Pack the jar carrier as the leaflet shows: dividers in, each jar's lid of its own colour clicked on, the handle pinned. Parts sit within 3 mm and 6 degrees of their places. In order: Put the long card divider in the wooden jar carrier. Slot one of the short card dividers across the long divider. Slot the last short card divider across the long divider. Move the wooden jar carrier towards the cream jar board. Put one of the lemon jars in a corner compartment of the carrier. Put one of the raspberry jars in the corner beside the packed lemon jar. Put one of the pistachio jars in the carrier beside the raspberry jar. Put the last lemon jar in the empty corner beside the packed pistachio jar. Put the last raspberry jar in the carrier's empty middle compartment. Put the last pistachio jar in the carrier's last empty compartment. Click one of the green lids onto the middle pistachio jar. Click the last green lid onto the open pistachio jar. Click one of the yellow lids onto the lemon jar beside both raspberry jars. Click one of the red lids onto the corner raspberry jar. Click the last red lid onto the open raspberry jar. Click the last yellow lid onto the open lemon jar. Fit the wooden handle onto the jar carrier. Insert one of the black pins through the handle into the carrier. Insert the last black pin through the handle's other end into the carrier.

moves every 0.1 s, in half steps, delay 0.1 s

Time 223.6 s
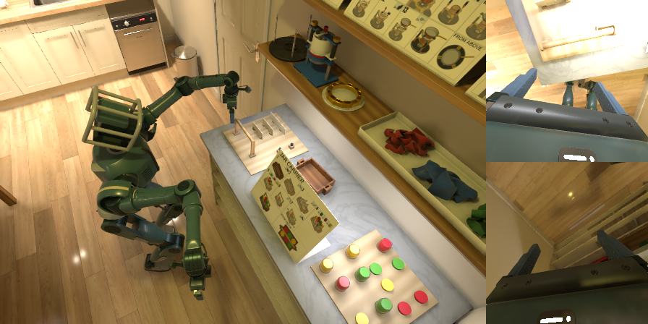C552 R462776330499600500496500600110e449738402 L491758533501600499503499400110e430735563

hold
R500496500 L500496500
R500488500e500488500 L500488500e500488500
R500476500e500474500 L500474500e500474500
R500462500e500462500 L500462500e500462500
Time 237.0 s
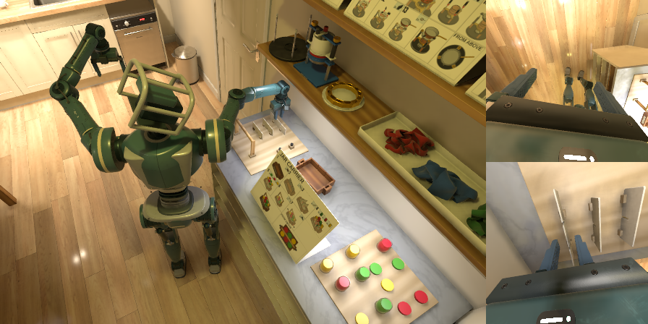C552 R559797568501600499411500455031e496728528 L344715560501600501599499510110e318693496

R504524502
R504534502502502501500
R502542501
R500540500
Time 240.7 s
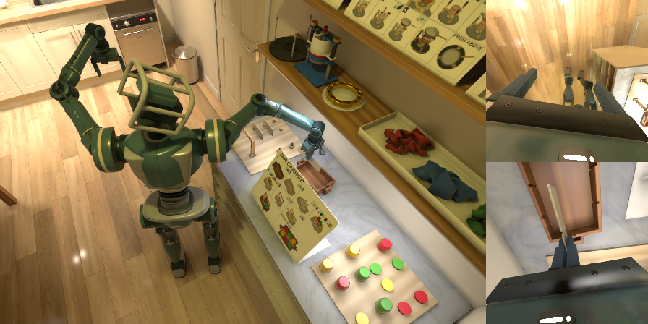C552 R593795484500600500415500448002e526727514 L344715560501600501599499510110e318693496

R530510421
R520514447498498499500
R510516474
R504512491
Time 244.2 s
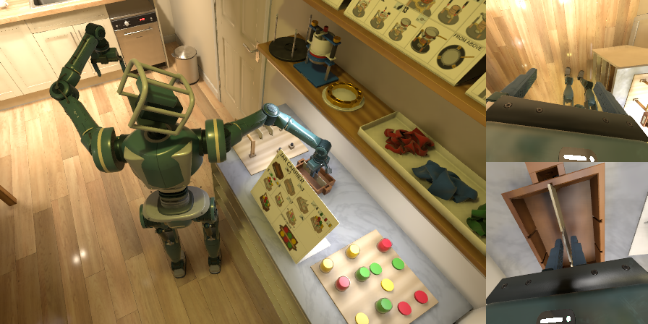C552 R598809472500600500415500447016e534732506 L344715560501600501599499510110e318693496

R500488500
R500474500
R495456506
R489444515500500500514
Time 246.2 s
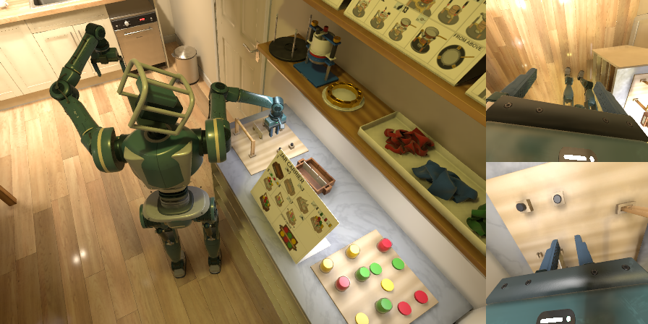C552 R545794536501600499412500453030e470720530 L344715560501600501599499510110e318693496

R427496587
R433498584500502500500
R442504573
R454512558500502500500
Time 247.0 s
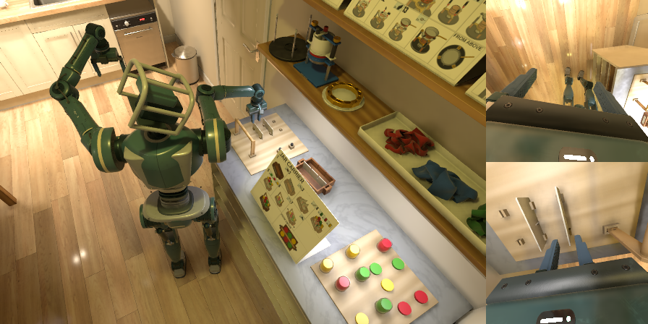C552 R524796560501600499411501455030e459722528 L344715560501600501599499510110e318693496

hold
hold
R501504498
R502512496
R500524496
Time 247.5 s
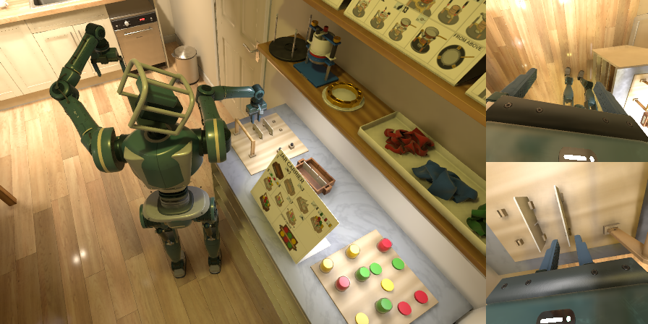C552 R524797560501600500411501455030e459722528 L344715560501600501599499510110e318693496

R500534496499502502500
R499540497
R500540500
R500534500
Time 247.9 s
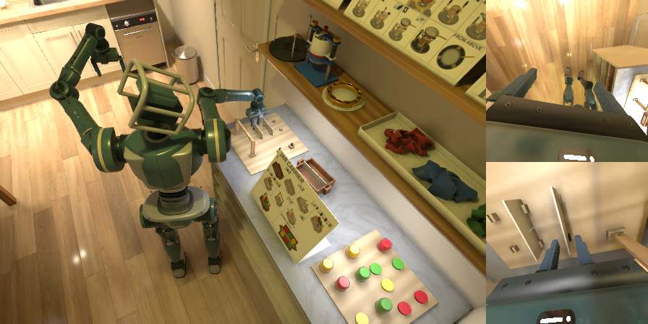C552 R524805559500600499410500456030e460727528 L344715560501600501599499510110e318693496

R501522498
R500512500
hold
hold
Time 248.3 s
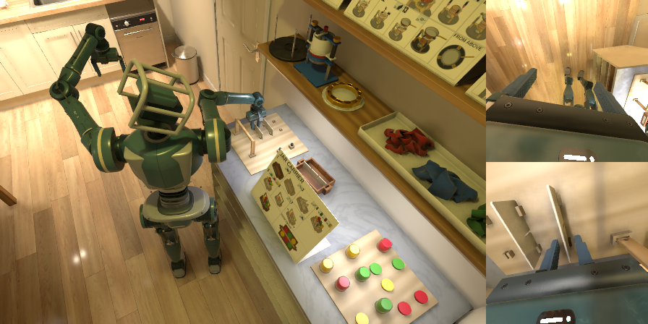C552 R524809559500600499410500456030e461728528 L344715560501600501599499510110e318693496

hold
R500498500501500498470
hold
hold
hold
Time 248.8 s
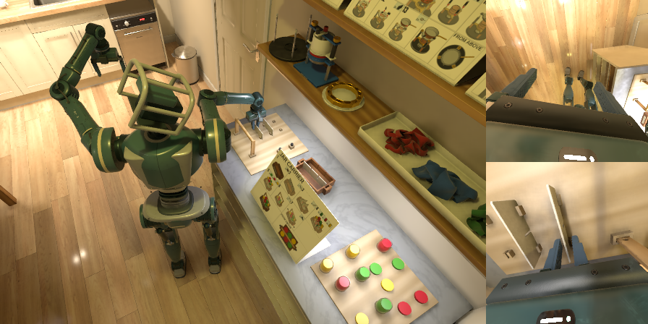C552 R524809559501600500410500456011e460728528 L344715560501600501599499510110e318693496

hold
hold
R500494500
R500484500
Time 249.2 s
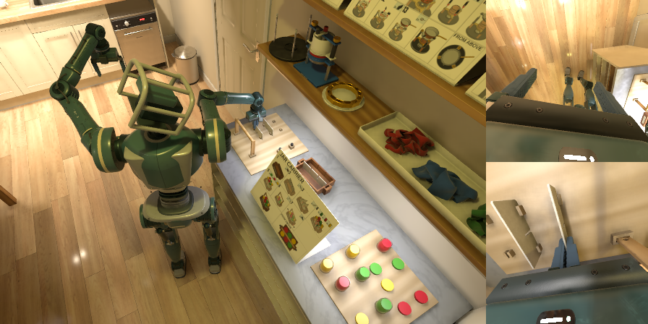C552 R524808559501600500410501456002e460728528 L344715560501600501599499510110e318693496

R503470495500498500500
R509458484499494502500
R521458468499484502500
R538470447500474500500
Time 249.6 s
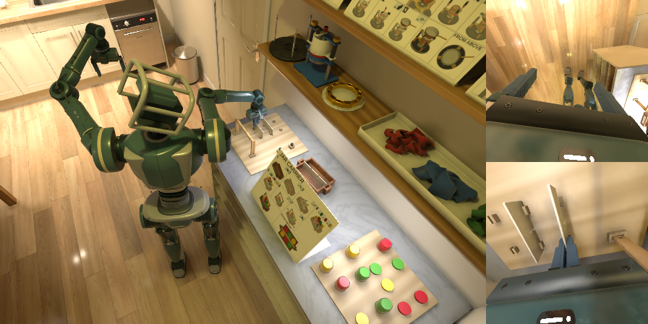C552 R526801557500600500412500453002e460724528 L344715560501600501599499510110e318693496

R551484433500468500500
R557490429500464500500
R559492428498462499500
R559492424498460499500
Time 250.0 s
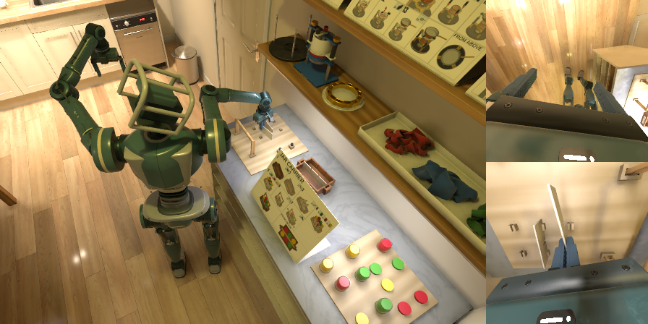C552 R536798543500600500426500433002e466723529 L344715560501600501599499510110e318693496

R560494422500460500500
R561496420500462500500
R561496420498462499500
R559494419499460497500
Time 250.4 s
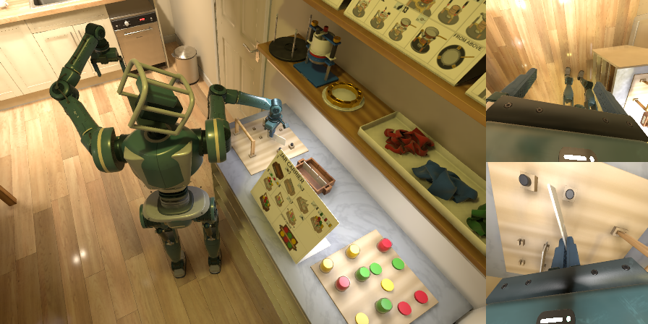C552 R549797527500600500447500415002e478724530 L344715560501600501599499510110e318693496

R558494421501460498500
R557494418500462500500
R557496418500462500500
R558494421500460500500
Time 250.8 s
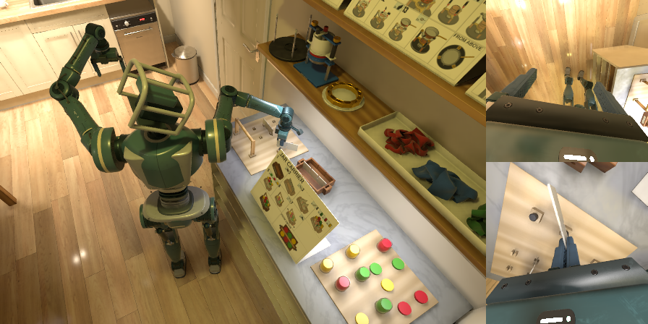C552 R561795510501600500473500404002e492726529 L344715560501600501599499510110e318693496

R557492423500460500500
R553492423498462499500
R554492421499462497500
R556492422501460498500
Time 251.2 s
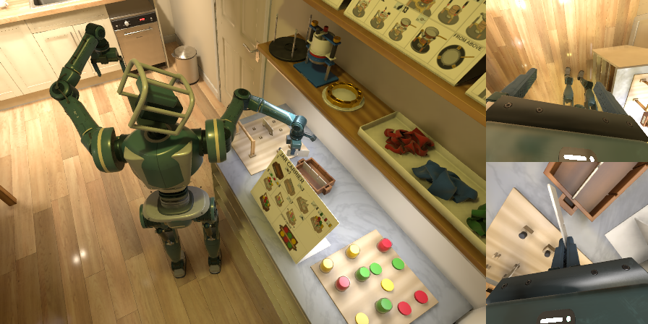C552 R573794494501600500501500400002e508728525 L344715560501600501599499510110e318693496

R558492421500460500500
R558492421500462500500
R558492421500462500500
R556492422500462500500
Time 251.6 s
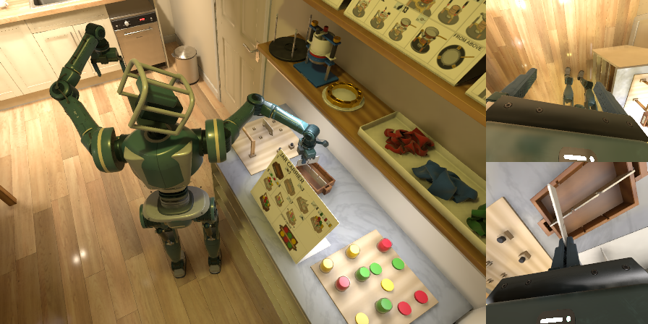C552 R585792477501600501529500404002e524729516 L344715560501600501599499510110e318693496

R549498432501464498500
R541506444501470498500
R528512462499480497500
R515514483498490499500
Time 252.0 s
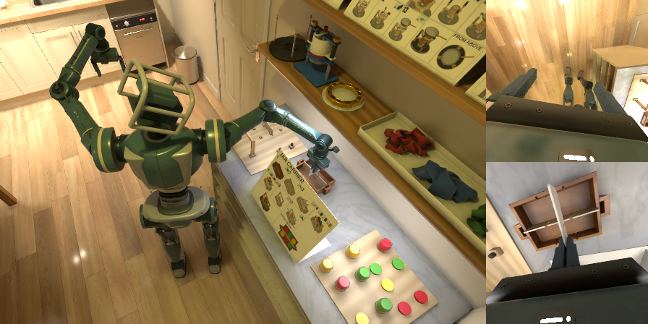C552 R595793464501600501551501414002e535730506 L344715559501600501599499510110e318693496

R504512495
hold
R500502500
hold
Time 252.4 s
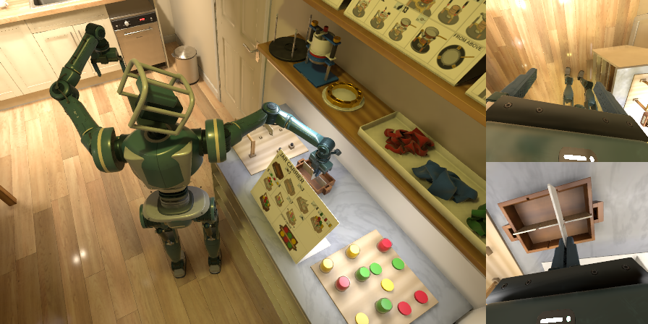C552 R596795462501600501553500415002e535730506 L344715560501600501599499510110e318693496

hold
R500502500
R498504499
R496508498
R498510499
R500510500
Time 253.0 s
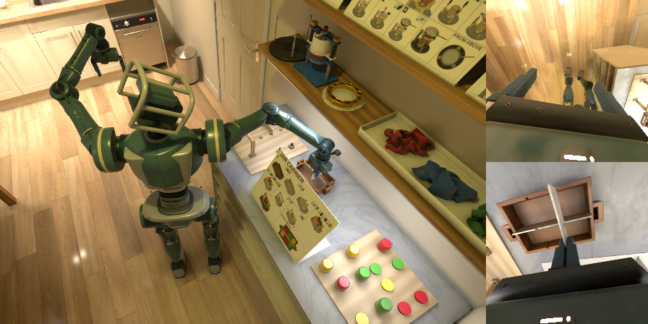C552 R596796462501600501553500415002e535730506 L344715560501600501599499510110e318693496

R500510500
R498512499
R500512500
R500512500
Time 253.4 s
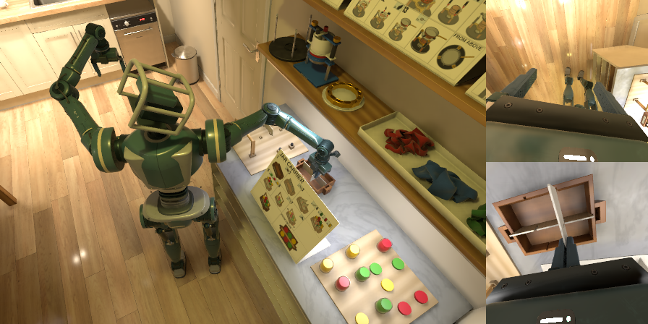C552 R596798462501600501553500415002e535731505 L344715560501600501599499510110e318693496

R500512500
R499512502
R499510502
R500510500
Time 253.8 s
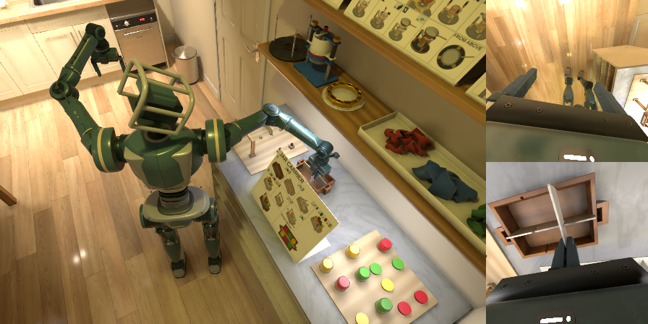C552 R596800462501600501553500415002e535732505 L344715560501600501599499510110e318693496

R498512499
R498512499
R500512500
R502512501
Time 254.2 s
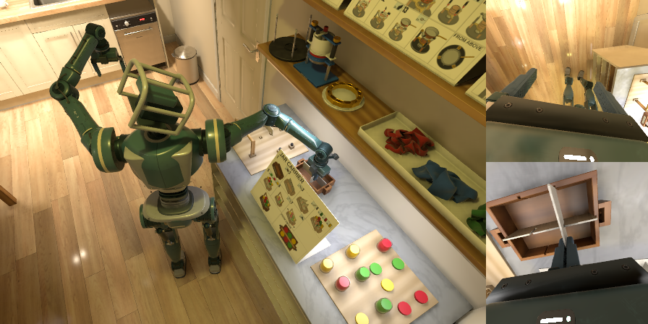C552 R595803462501600501553500415002e535733505 L344715560501600501599499510110e318693496

R500512500
R500512500
R500510500
R500510500
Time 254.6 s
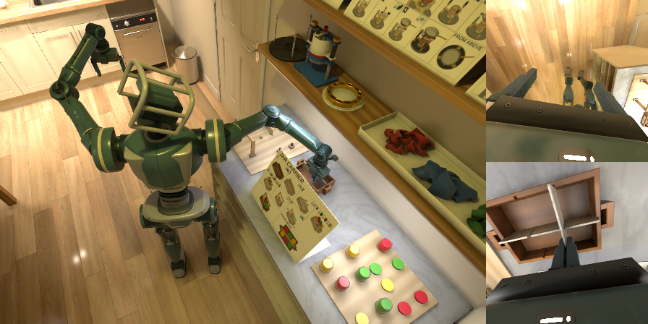C552 R596806462501600501553500415002e536733504 L344715560501600501599499510110e318693496

R500510500
R500512500
R501512498
R501508498
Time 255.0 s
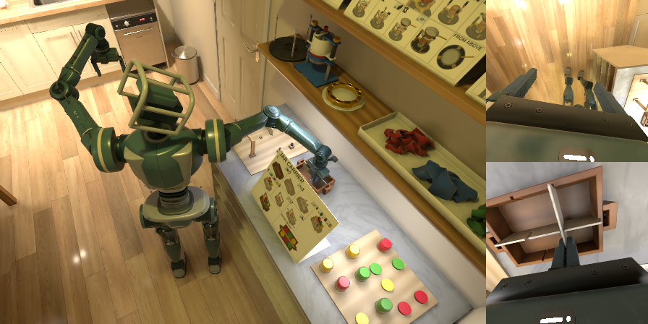C552 R595808462501600501553500415002e536734504 L344715560501600501599499510110e318693496

hold
hold
R500500500500500500515
R500500500500500500514
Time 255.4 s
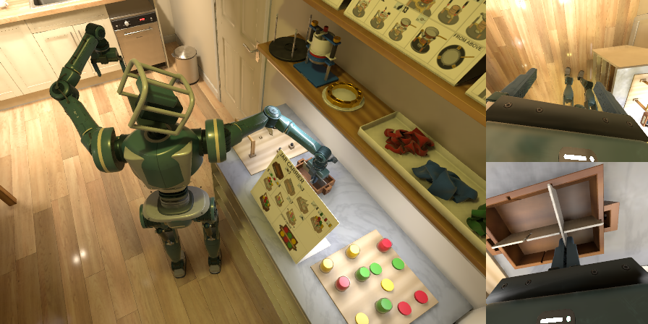C552 R596809462501600501553500415002e536734504 L344715560501600501599499510110e318693496

hold
hold
hold
hold
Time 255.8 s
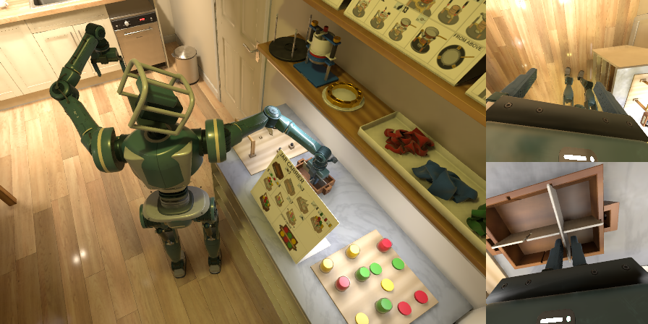C552 R596809462501600501553500415016e536734504 L344715560501600501599499510110e318693496

R500490500
R499476502
R497460505500498500500
R493452515499494502514e485490517
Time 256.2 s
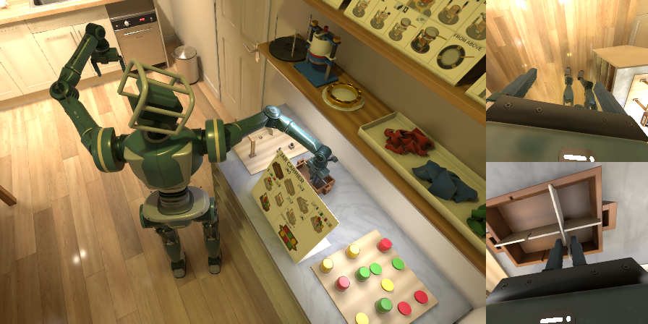C552 R596805462501600501553500415016e535732505 L344715560501600501599499510110e318693496

R482460534499484502500e474494528
R471474553502474501500e460496539
R464484569502468501500
R458488577500464500500
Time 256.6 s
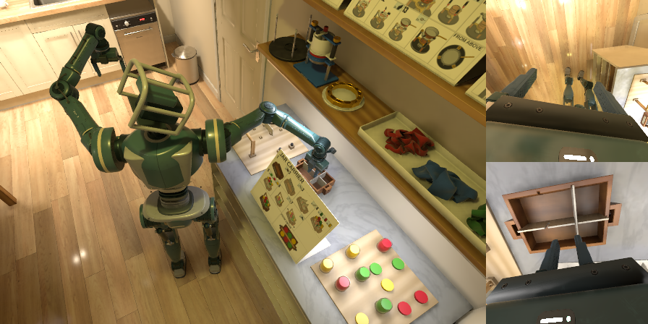C552 R591798470500600501564501424030e528731512 L344715560501600501599499510110e318693496

R454492585500462500500
R454494585500462500500
R456496586500462500500
R456496586500462500500
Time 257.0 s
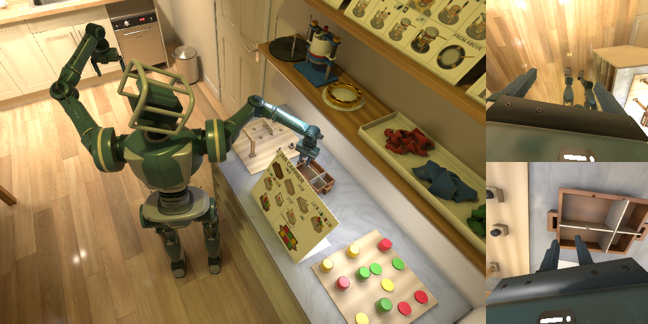C552 R582796488501600501583500444030e513730522 L344715560501600501599499510110e318693496

R458498586500462500500
R457498588500462500500
R458496586499462502500
R457496584499462502500
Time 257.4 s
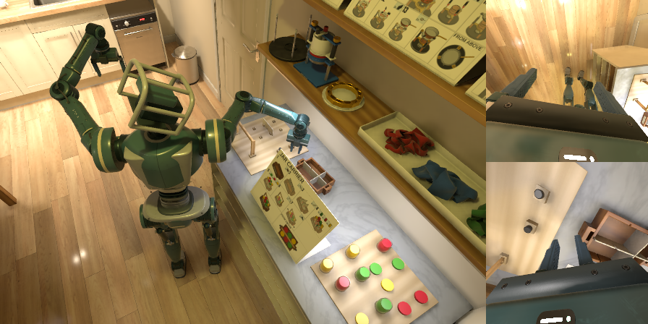C552 R572795507501600501595500469030e499729527 L344715560501600501599499510110e318693496

R455498583502462501500
R453498582502462501500
R452496579500462500500
R452494581500462500500
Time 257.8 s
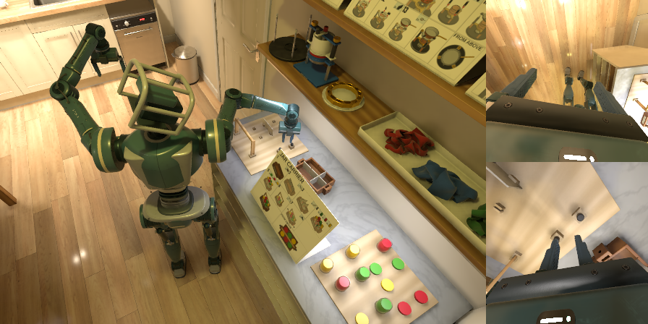C552 R563795524500600501600500497030e487728530 L344715560501600501599499510110e318693496

R453494582500464500500
R456496586502462501500
R457498584502462501500
R459498580500464500500
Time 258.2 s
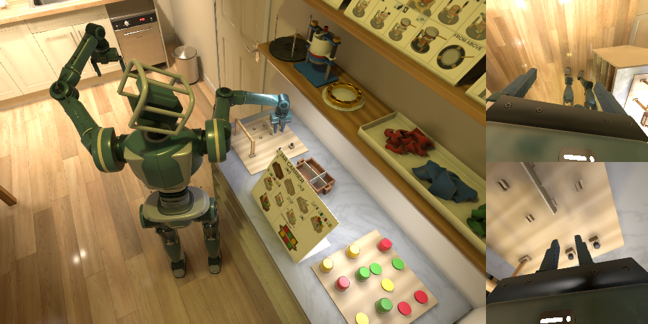C552 R553794541499600501597500525030e479727530 L344715560501600501599499510110e318693496

R464504569500470500500
R472512551500476500500
R485516528500486500500
R494514513
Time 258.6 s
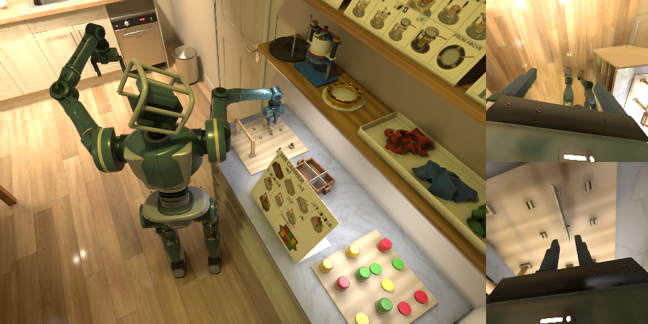C552 R546795554499600500590500544030e476728530 L344715560501600501599499510110e318693496

hold
hold
hold
hold
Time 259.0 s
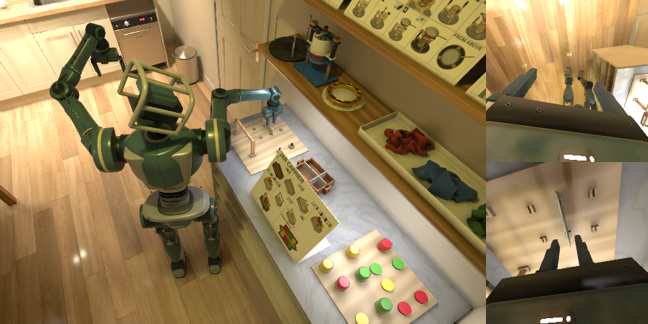C552 R546796555499600501590500545030e476729530 L344715560501600501599499510110e318693496

R501506498
R501514498
R501524498
R503534499
R503540499
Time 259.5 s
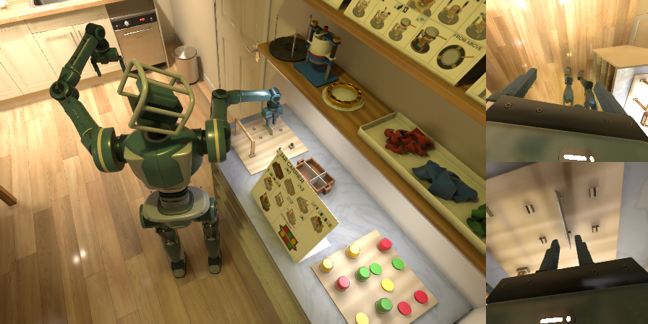C552 R546800555499600501590500544030e477731530 L344715560501600501599499510110e318693496

R501542498
R501534498
R502524501
R500512500
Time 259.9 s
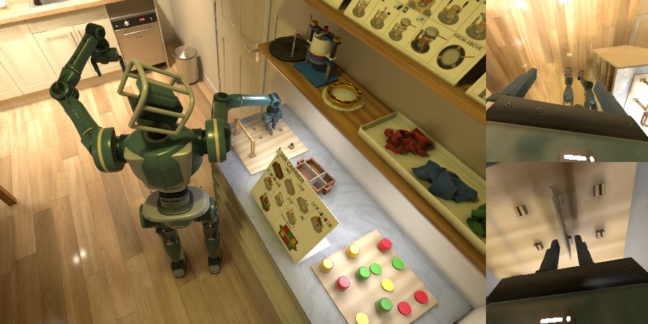C552 R546808555499600501590500544030e478735529 L344715560501600501599499510110e318693496

hold
hold
R499500502502500501470
hold
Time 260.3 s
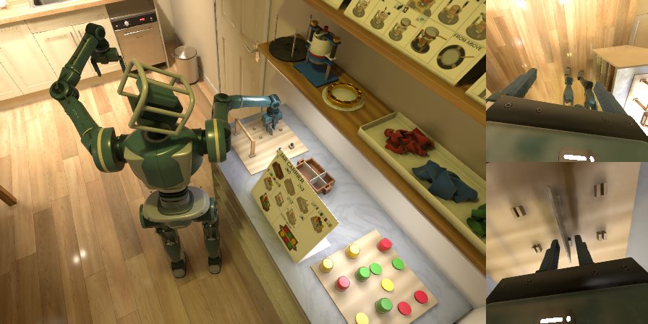C552 R546809555499600501590500544029e478735529 L344715560501600501599499510110e318693496

R500500500
hold
hold
hold
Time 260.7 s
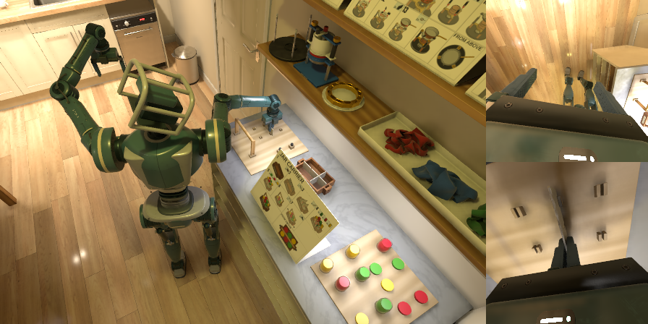C552 R546809555499600501590500544003e478735529 L344715560501600501599499510110e318693496

R500498500
R500490500
R502478496500502500500
R507466485500508500500
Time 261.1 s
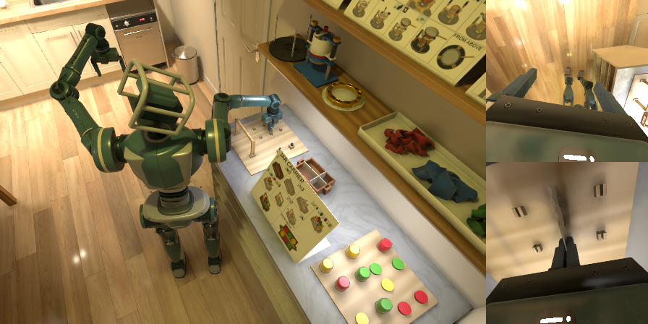C552 R546807555499600501590500544002e478734529 L344715560501600501599499510110e318693496

R517460468500516500500
R530466444500530500500
R540478422498540499500
R548486410498548499500
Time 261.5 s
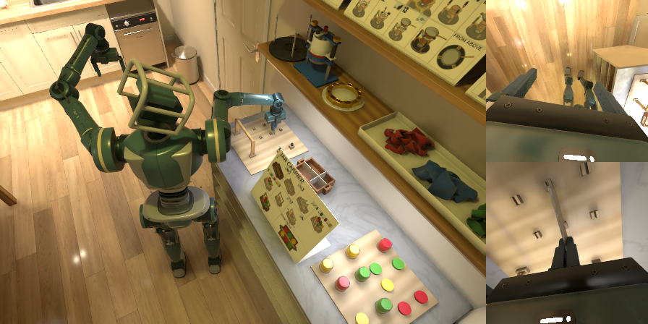C552 R552800544500600501597500526002e479731530 L344715560501600501599499510110e318693496

R552486407500550500500
R551486404500550500500
R549488404499550502500
R549490404499552502500
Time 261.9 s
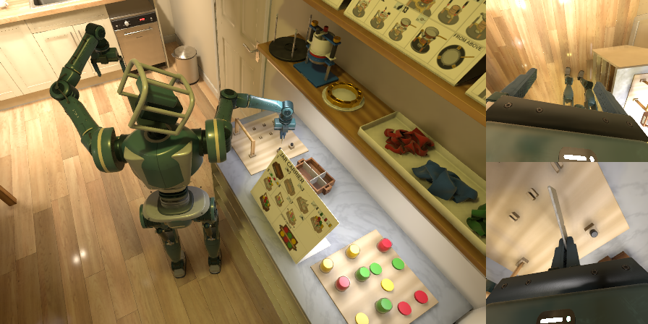C552 R563797524500600502599500489002e489729529 L344715560501600501599499510110e318693496

R549488404500552500500
R547486403498550499500
R549486399498550499500
R550488400500550500500
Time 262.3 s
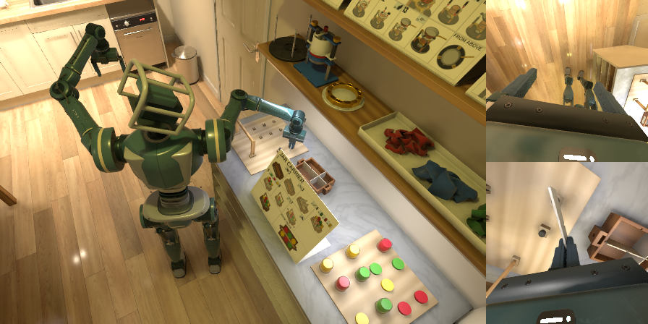C552 R572795506500600501591500458002e499729528 L344715560501600501599499510110e318693496

R551488403500550500500
R551486404500550500500
R547486407498548499500
R538496423500542500500
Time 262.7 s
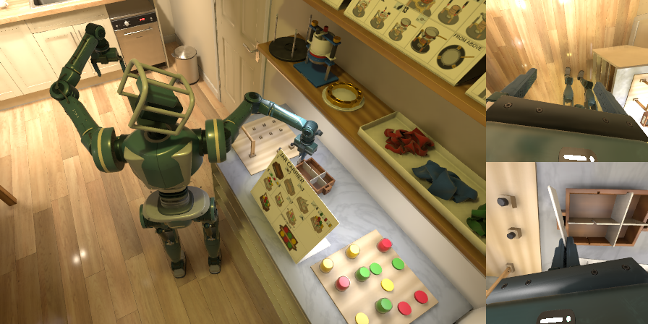C552 R582792485500600501569501428002e515728521 L344715560501600501599499510110e318693496

R529506443500532500500
R518512466498518499500
R509514486498506499500
hold
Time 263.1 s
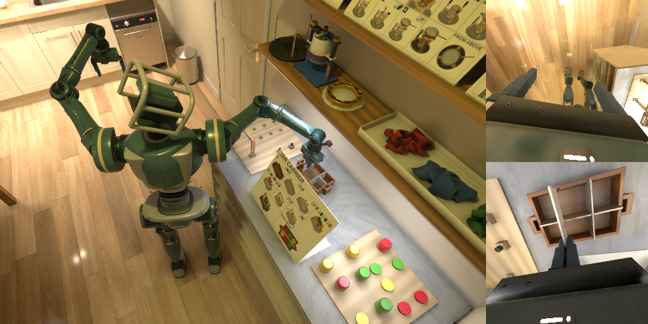C552 R588793475500600501554501416002e525728515 L344715559501600501599499510110e318693496

hold
R500500500
hold
R500502500
R502506501501502498500
R504508502
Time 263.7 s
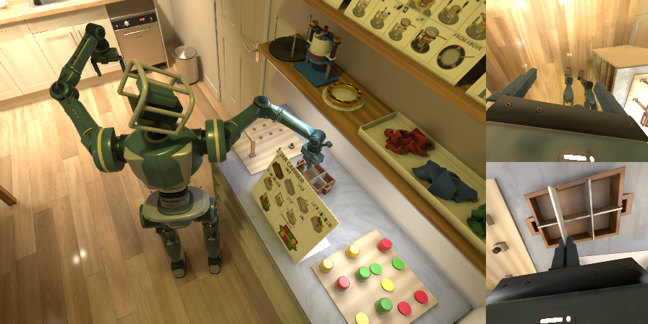C552 R588794474501600501554500416002e525728515 L344715560501600501599499510110e318693496

R502510501
R502512501
R500512500
R499512502
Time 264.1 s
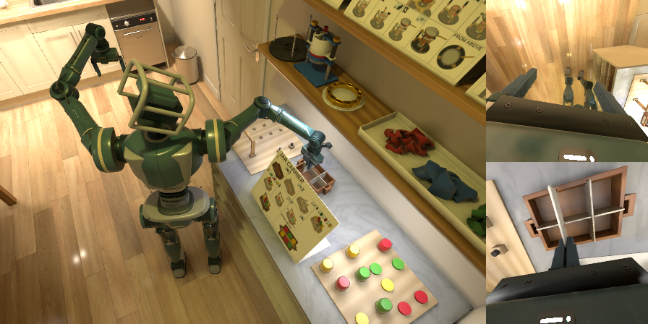C552 R588797475501600501553500415002e526729514 L344715560501600501599499510110e318693496

R499512502
R500512500
R501512498e498510499
R501512498e498510499
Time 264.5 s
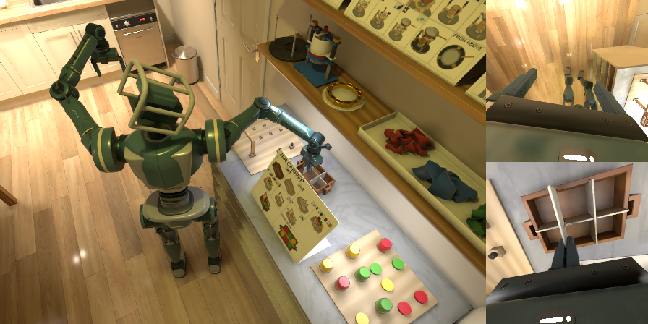C552 R588799475501600501553500415002e526731514 L344715560501600501599499510110e318693496

R500512500e501508498
R500514500
R502512501
R502512501
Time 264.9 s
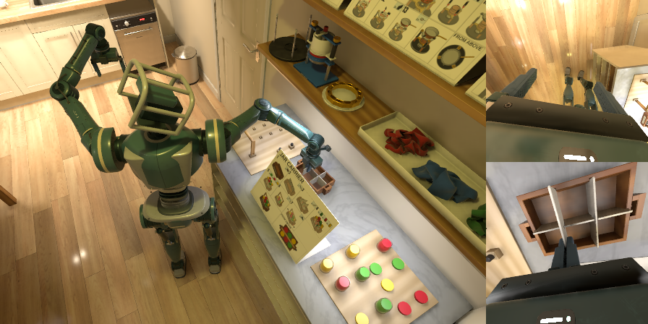C552 R588802475501600501553500415002e526732514 L344715560501600501599499510110e318693496

R500512500
R499512502
R501510503
R502512501
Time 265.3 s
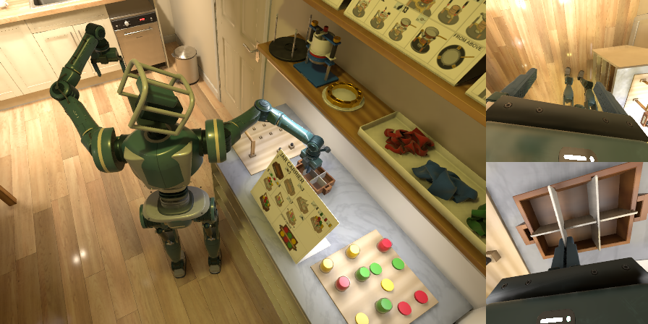C552 R588804475501600501553500415002e526733514 L344715560501600501599499510110e318693496

R500512500
R500512500
R500512500
R501512498
